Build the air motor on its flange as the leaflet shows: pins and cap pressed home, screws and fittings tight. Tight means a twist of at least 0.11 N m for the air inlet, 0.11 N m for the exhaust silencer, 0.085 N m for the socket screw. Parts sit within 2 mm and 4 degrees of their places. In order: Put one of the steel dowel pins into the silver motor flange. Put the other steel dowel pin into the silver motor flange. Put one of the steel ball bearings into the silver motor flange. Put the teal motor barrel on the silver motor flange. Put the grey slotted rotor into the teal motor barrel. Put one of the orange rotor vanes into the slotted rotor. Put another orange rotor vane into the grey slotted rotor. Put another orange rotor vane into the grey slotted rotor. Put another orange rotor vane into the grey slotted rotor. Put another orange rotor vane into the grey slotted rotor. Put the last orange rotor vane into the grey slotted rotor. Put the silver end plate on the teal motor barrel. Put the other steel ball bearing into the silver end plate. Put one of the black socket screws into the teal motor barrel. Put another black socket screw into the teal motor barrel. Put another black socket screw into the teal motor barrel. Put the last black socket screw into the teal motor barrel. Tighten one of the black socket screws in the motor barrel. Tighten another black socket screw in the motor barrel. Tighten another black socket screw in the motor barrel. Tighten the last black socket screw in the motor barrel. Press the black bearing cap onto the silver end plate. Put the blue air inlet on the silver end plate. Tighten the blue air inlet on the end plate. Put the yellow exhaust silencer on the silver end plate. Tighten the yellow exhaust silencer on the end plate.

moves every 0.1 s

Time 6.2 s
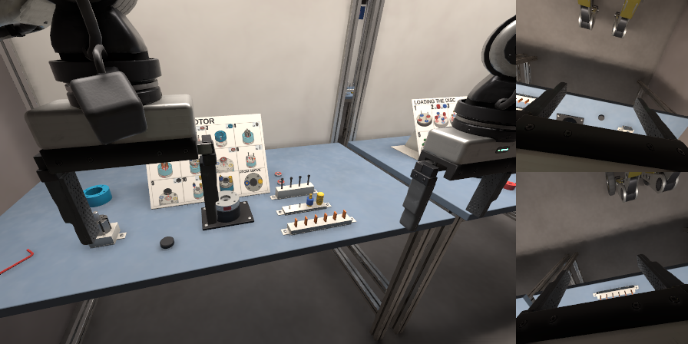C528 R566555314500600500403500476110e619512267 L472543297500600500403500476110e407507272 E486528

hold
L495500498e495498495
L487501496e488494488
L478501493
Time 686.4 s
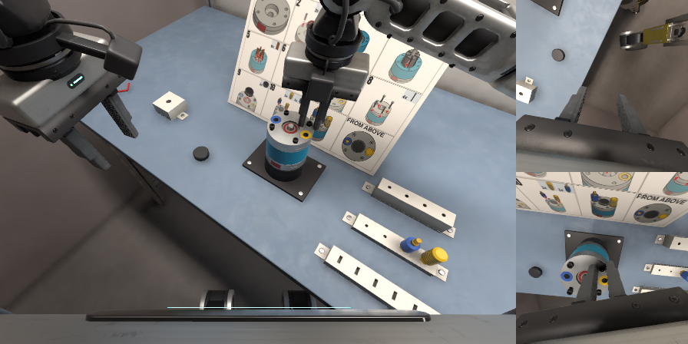C557 R525577327499600500597501477016e590539301 L451564303500600500463500407050e384514278 E500557

R500500501500469500500
R500500500500469500500
R500500499500470500500
R500500499500470500500
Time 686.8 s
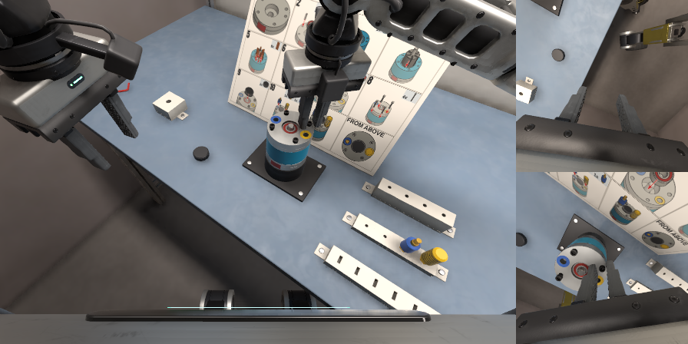C558 R521576322499600500597501525016e587538297 L448563298500600500464500407050e381514272 E500557

R500500500500469501500
R500500500500469501500
R500500500500470500500
R500500500500470500500
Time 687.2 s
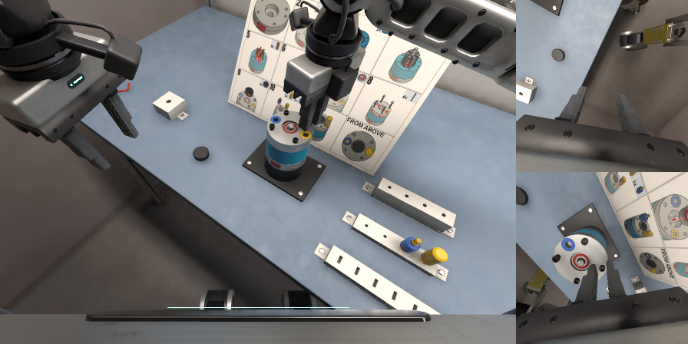C557 R525577327499600499576502565016e591538301 L451564303500600500463500407050e384514278 E500557

R500500500500470500500
R500500500501470500500
R500500500501469500500
R500500500500469500500
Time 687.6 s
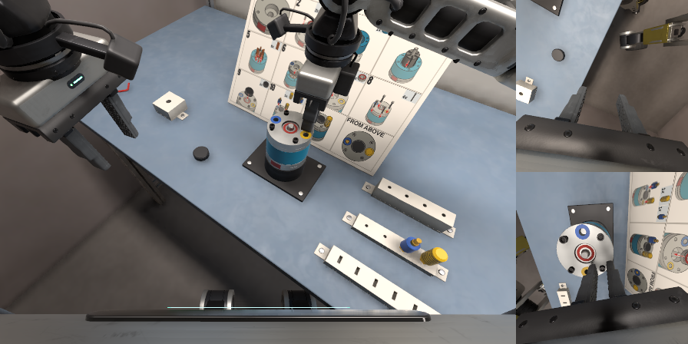C558 R521576322499600499538501593016e588536297 L448563298500600500464500407050e381514272 E500557

R500500500500470500500
R500500500500470500500
R501500500500470500500
R501500500500470500500
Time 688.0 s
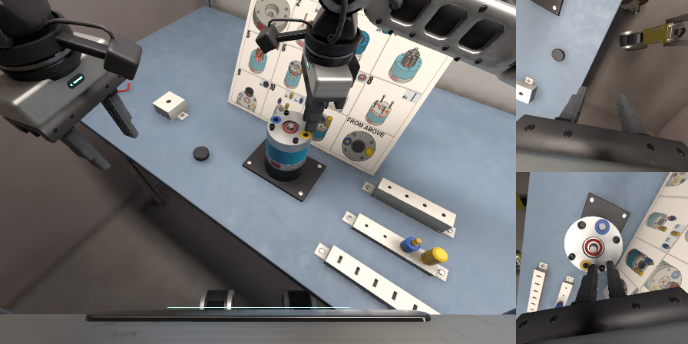C558 R522576322500600499493501600016e588536297 L448563298500600500464500407050e381514272 E500557

R500500500500476500500
hold
R500500501500497500500
R500500500
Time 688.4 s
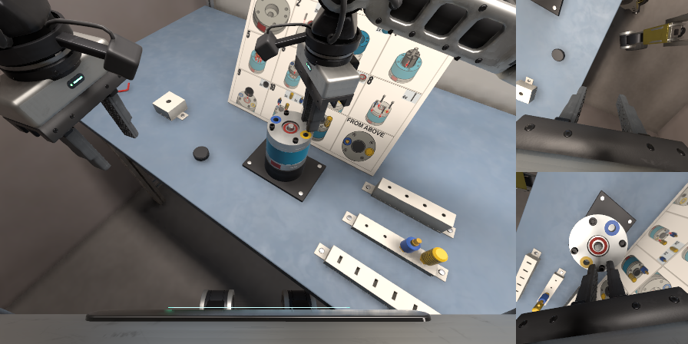C558 R522576323500600499476501597016e588535298 L448563298500600500464500407050e381514272 E500557

hold
hold
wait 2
R500500500500501500496
hold
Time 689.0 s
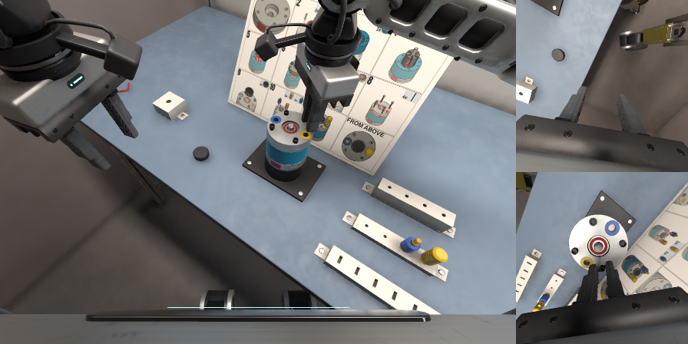C558 R521576322500600499477501597012e588535298 L448563298500600500464500407050e381514272 E500557

R500500500500500500496
R500500500500500500497
R500500500500500500497
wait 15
R500500500500509500500
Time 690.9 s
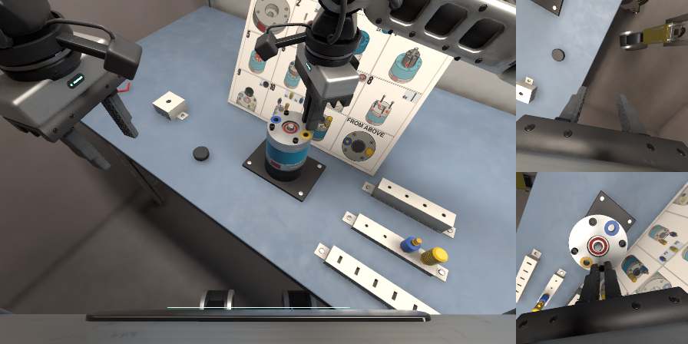C558 R521576322500600499477501597009e588535298 L448563298500600500464500407050e381514272 E500557

R500500500500525500500
R500500500500536500500
R500500500500539500500
R500500500499539500500
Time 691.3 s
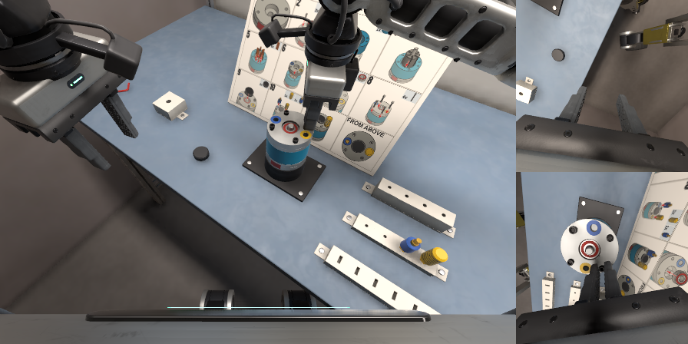C558 R521576323499600499524501597009e588536297 L448563298500600500464500407050e381514272 E500557

R500500500499539500500
R500500500500539500500
R500500500500539500500
R500500500500540500500
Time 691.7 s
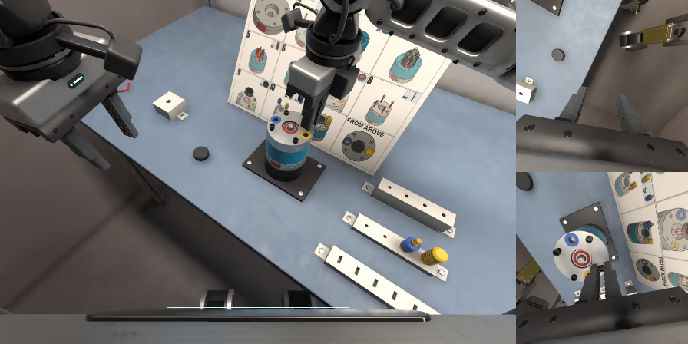C558 R521576323498600499574502567009e588537297 L448563298500600500464500407050e381514272 E500557

R500500500500534500500
R500500500500523500500
R500500500500516500500
R500500500500513500500
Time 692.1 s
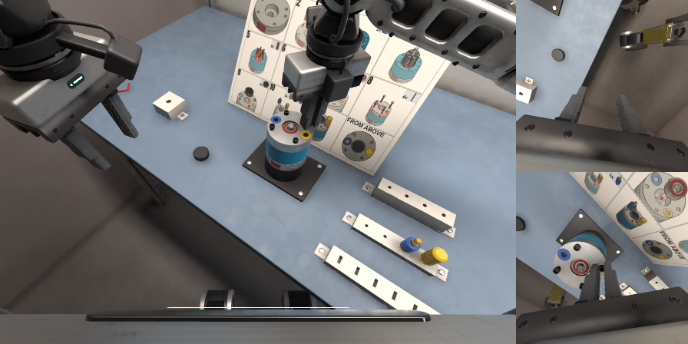C558 R521576323498600500594502534009e588538297 L448563298500600500464500407050e381514272 E500557

R500500500500512500500
R500500500500513500500
R500500500500513500500
R500500500500513500500
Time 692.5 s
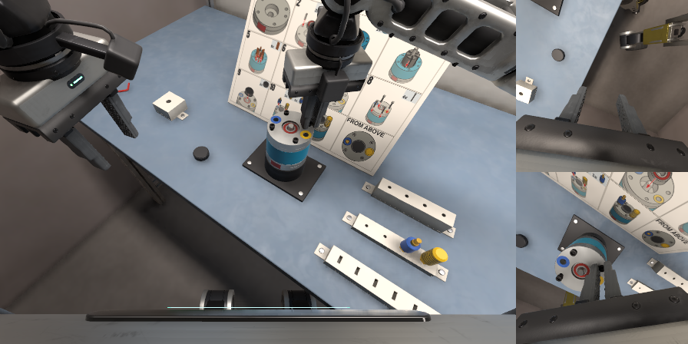C558 R521576323498600500599502515009e588538297 L448563298500600500464500407050e381514272 E500557

R500500500499513500500
R500500500499519500500
R500500500500529500500
R500500500500536499500
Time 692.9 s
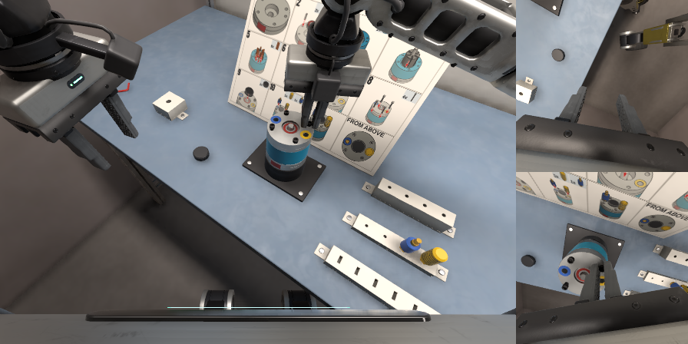C558 R521576323498600500599502484009e588539297 L448563298500600500464500407050e381514272 E500557

R500500500500539500500
R500500500500540500500
R500500500500540500500
R500500500499539500500
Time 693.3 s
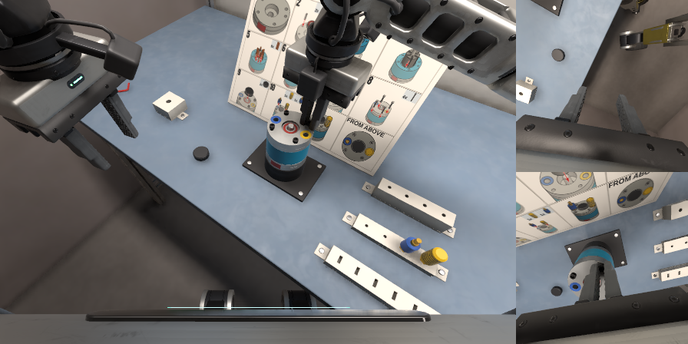C558 R521576323499600501572502431009e587540297 L448563298500600500464500407050e381514272 E500557

R500500500499539500500
R500500500500540500500
R500500500500531500500
R500500500500514500500
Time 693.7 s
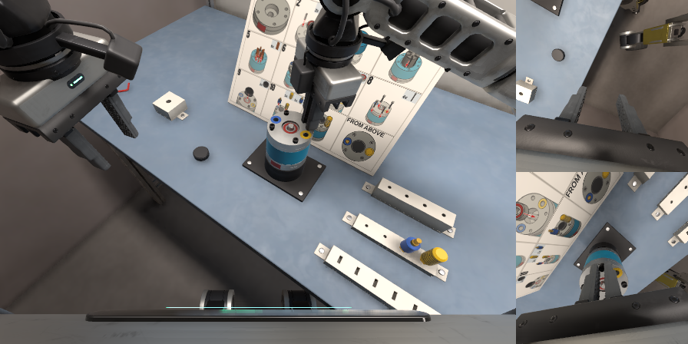C558 R521576322499600501526501403009e587541297 L448563298500600500464500407050e381514272 E500557

hold
hold
R500500500500500500507
hold
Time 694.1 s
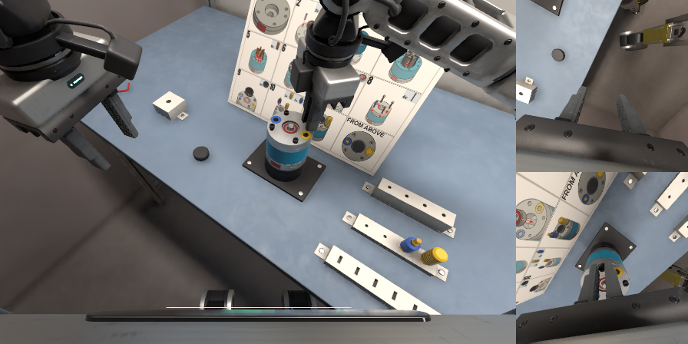C558 R521576322499600501523501403016e586541297 L448563298500600500464500407050e381514272 E500557

hold
hold
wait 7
R500500500500493500500
R500500500500481500500
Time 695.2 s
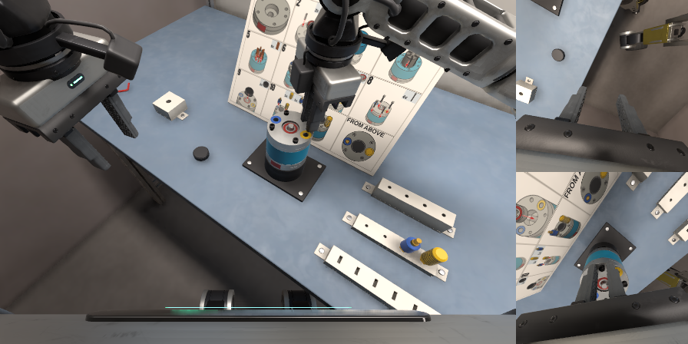C558 R521576322499600501531501405016e587541297 L448563298500600500464500407050e381514272 E500557

R500500500500472500500
R500500500500470500500
R500500500500470500500
R500500500500469500500
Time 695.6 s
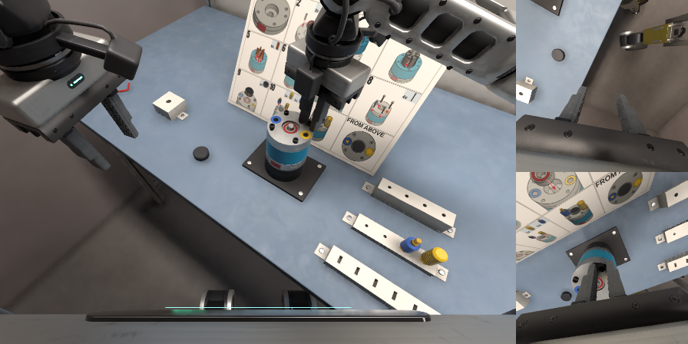C558 R521576323499600500570501429016e587540297 L448563298500600500464500407050e381514272 E500557

R500500500500469500500
R500500500500470500500
R500500500501470500500
R500500500501470500500
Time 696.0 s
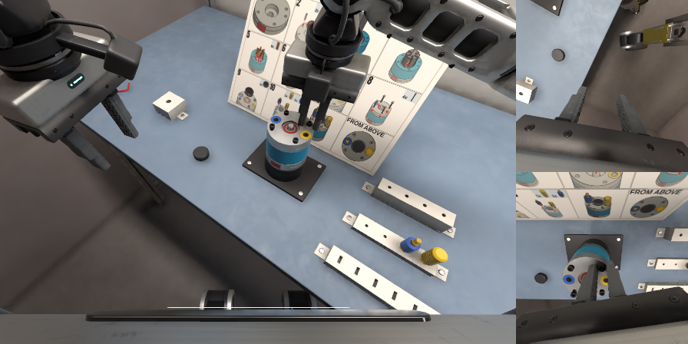C558 R521576323498600500595502468016e587539297 L448563298500600500464500407050e381514272 E500557

R500500500500469500500
R500500500500469500500
R500500500500470500500
R500500500500470500500
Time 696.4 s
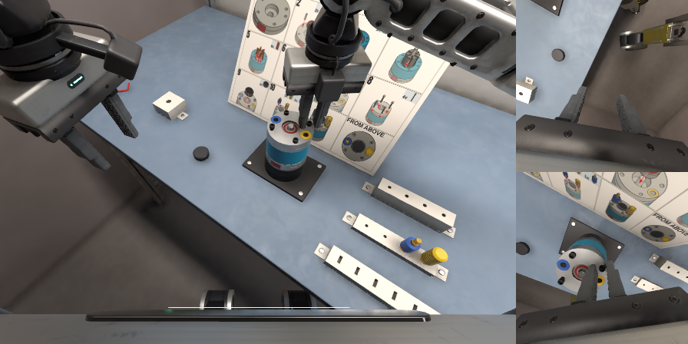C558 R521576323499600500599501513016e587538297 L448563298500600500464500407050e381514272 E500557

R500500500500470500500
R500500500500470501500
R500500500500469501500
R500500500500469500500
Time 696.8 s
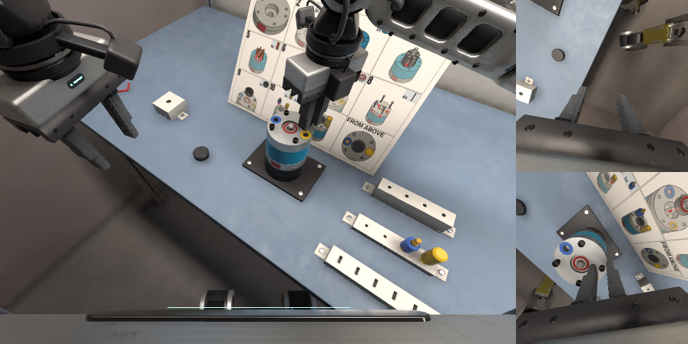C557 R525576327498600499583502556016e591538301 L451564303500600500463500407050e384514278 E500557

R500500500500470500500
R500500500500470500500
R501500500500470500500
R500500500501469500500
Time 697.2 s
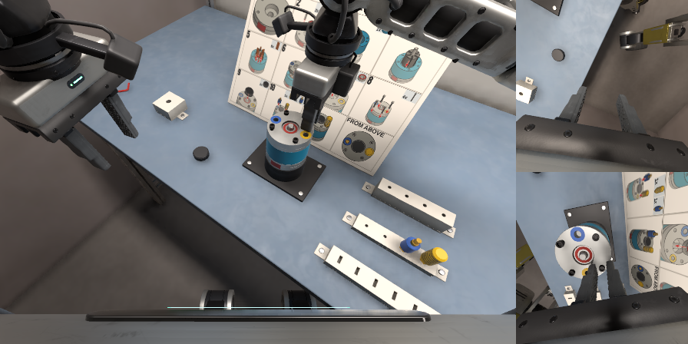C558 R522576322499600498548502587016e587537297 L448563298500600500464500407050e381514272 E500557

R500500500501469500500
R500500500500470500500
R500500500500470500500
R500500500500470500500
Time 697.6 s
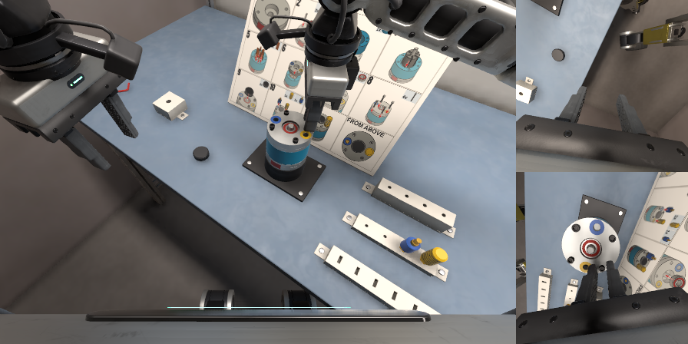C558 R521576323500600499504501600016e587536297 L448563298500600500464500407050e381514272 E500557

R500500500500470500500
R500500500500476500500
hold
R500500499500497500500
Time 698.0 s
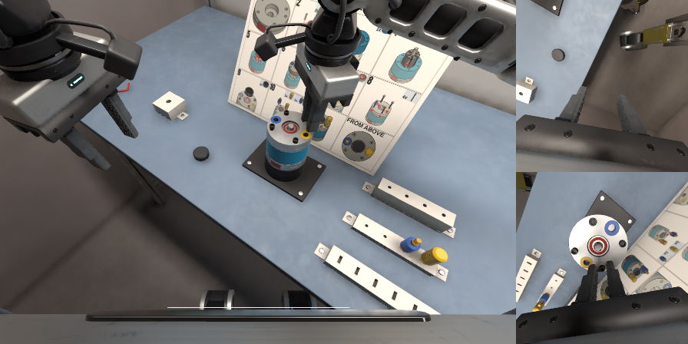C558 R521576322500600499477501597016e587535298 L448563298500600500464500407050e381514272 E500557

hold
R500500500
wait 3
R500500500500500500496
hold
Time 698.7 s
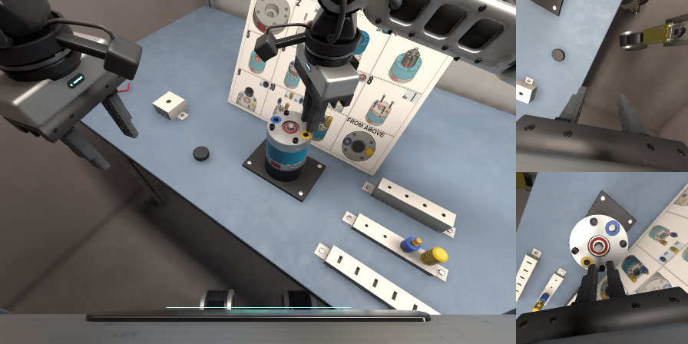C558 R521576322500600499476501597014e587535298 L448563298500600500464500407050e381514272 E500557

R500500500500500500496
R500500500500501500497
R500500500500500500497
hold
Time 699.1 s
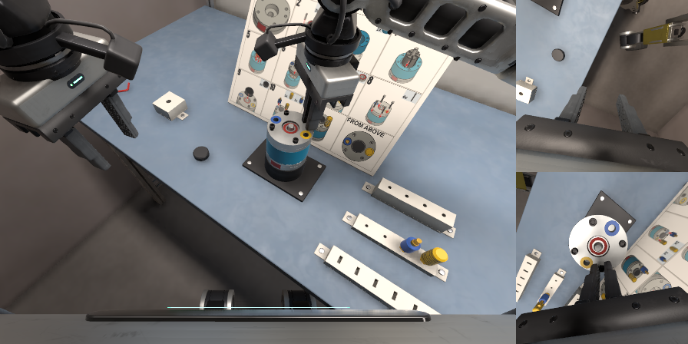C558 R521576322500600499477501597009e587535298 L448563298500600500464500407050e381514272 E500557

hold
hold
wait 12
R500500500500509500500
R500500500500525500500
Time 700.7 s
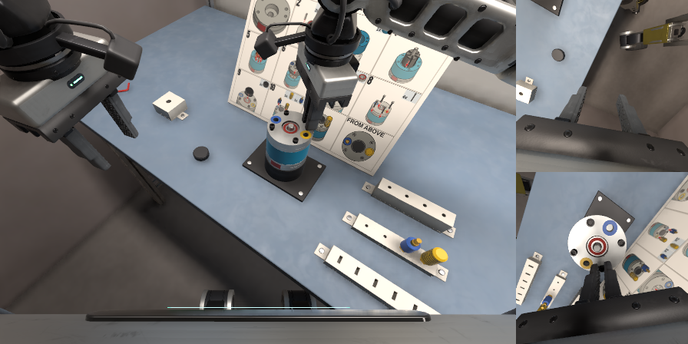C558 R521576323500600499487501599009e587535298 L448563298500600500464500407050e381514272 E500557

R500500500499536500500
R500500500499539500500
R500500500500540500500
R500500500500540500500
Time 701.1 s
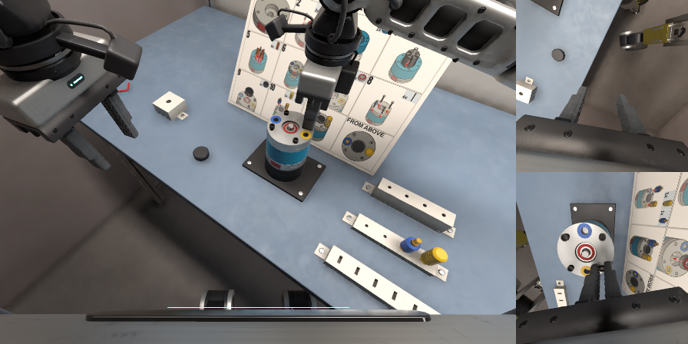C558 R521576323499600499544502590009e587536297 L448563298500600500464500407050e381514272 E500557

R500500500500539500500
R500500500500539500500
R500500500500540500500
R500500500500534500500
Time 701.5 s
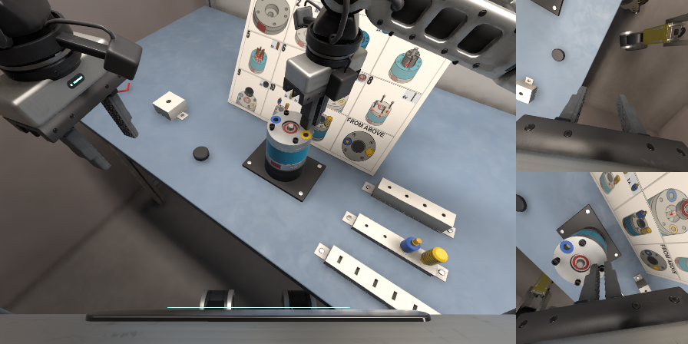C558 R521576323498600499587502550010e588537297 L448563298500600500464500407050e381514272 E500557

R500500500500523500500
R500500500500515500500
R500500500499513500500
R500500500499513500500
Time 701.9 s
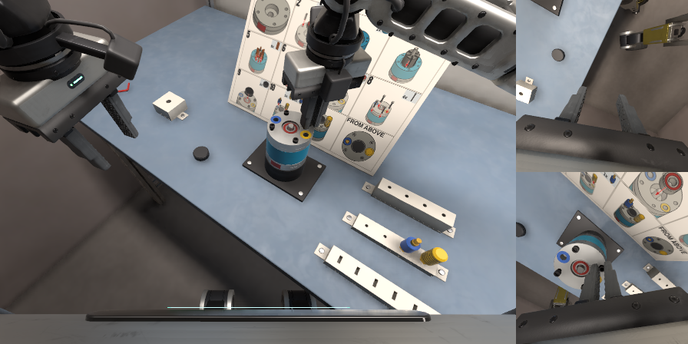C558 R521576323498600499596502527009e588538297 L448563298500600500464500407050e381514272 E500557

R500500500500513500500
R500500500500513500500
R500500500500513500500
R500500500500513500500
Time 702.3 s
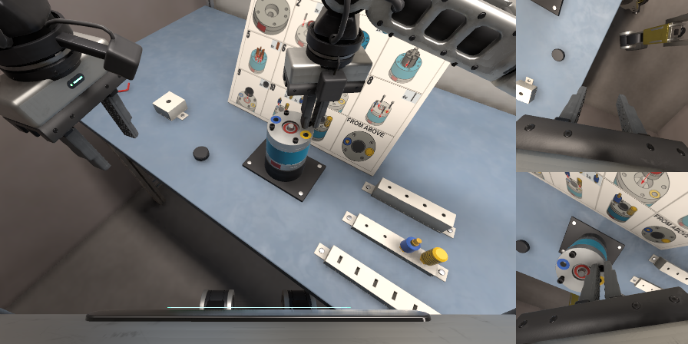C558 R521576323498600499600502507009e588538297 L448563298500600500464500407050e381514272 E500557

R500500500500519500500
R500500500500529500500
R500500500500536500500
R500500500500539500500
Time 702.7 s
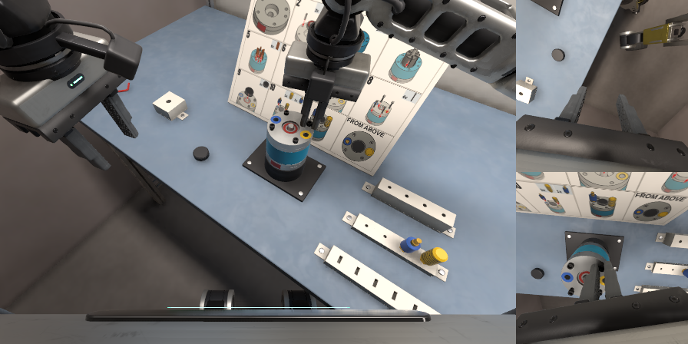C558 R521576323498600500593502463010e588539297 L448563298500600500464500407050e381514272 E500557

R500500500499540500500
R500500500499540500500
R500500500500539499500
R500500500500539499500
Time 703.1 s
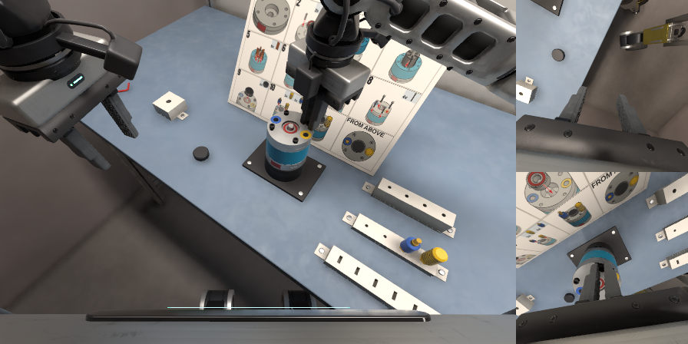C558 R521576323499600501556501417009e587540297 L448563298500600500464500407050e381514272 E500557

R500500499500539500500
R500500500500531500500
R501500500500515500500
hold
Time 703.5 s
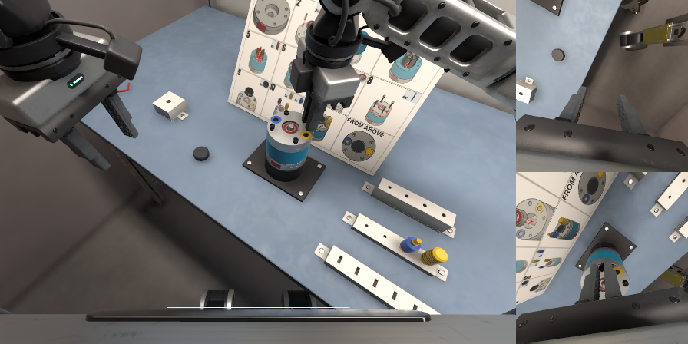C558 R521576322499600502523502403009e587541297 L448563298500600500464500407050e381514272 E500557

hold
R500500500499500500507
hold
R500500500
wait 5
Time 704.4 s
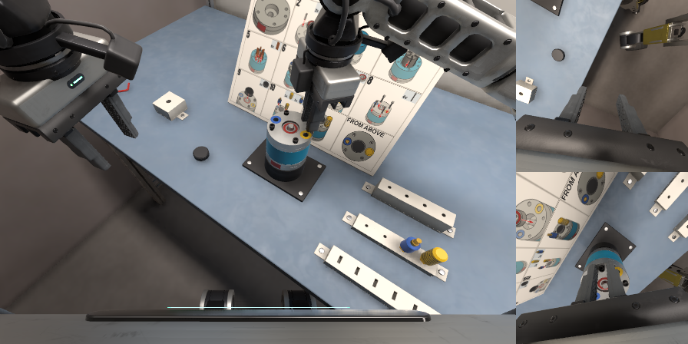C558 R521576322499600501523501403016e586541297 L448563298500600500464500407050e381514272 E500557

hold
hold
hold
R500500500500500500484
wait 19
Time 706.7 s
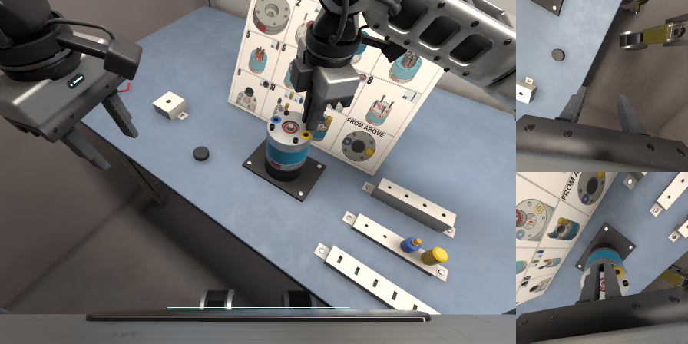C558 R521576323499600501523501403009e586541297 L448563298500600500464500407050e381514272 E500557

R500500500500500500515
R500500500500500500507
hold
hold
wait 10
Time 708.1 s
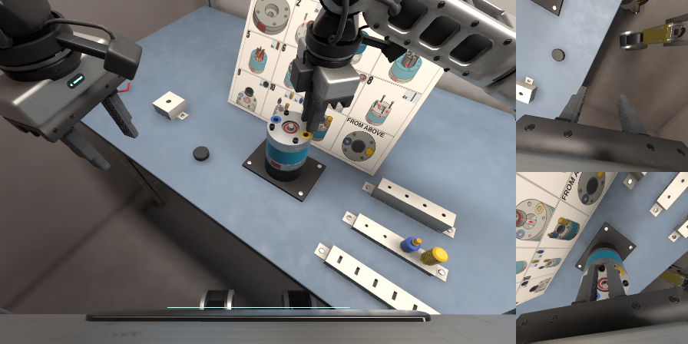C558 R521576323499600501523501403016e586541297 L448563298500600500464500407050e381514272 E500557

R500500500500494500500
R500500500500483500500
R500500500500475500500
R500500500500472500500
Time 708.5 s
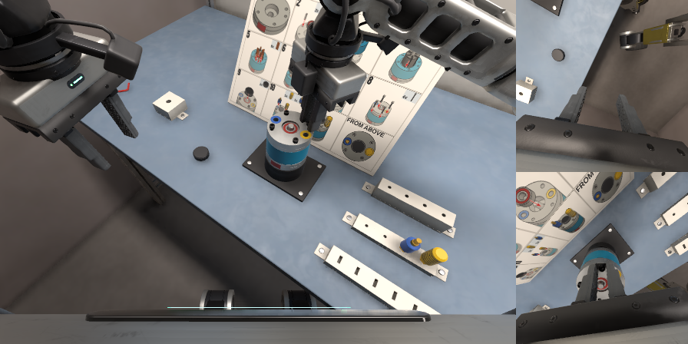C558 R521576323499600500549501413016e587541297 L448563298500600500464500407050e381514272 E500557

R500500500501472500500
R500500500501473499500
R500500500500473499500
R500500500500473500500
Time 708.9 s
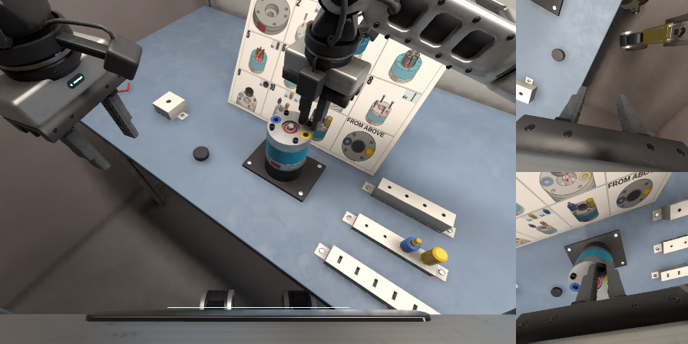C558 R521576323499600500580501440016e587540297 L448563298500600500464500407050e381514272 E500557

R501500500500472500500
R501500500500472500500
R500500500501473500500
R499500500501473500500
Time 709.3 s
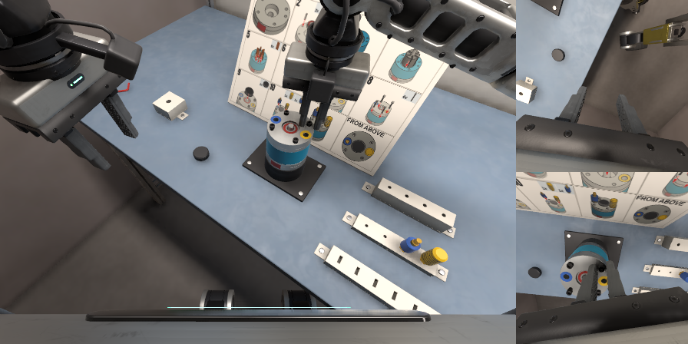C558 R522576323499600501598501478016e587539297 L448563298500600500464500407050e381514272 E500557

R499500500500473500500
R500500500500473500500
R500500500501472500500
R500500500501472499500
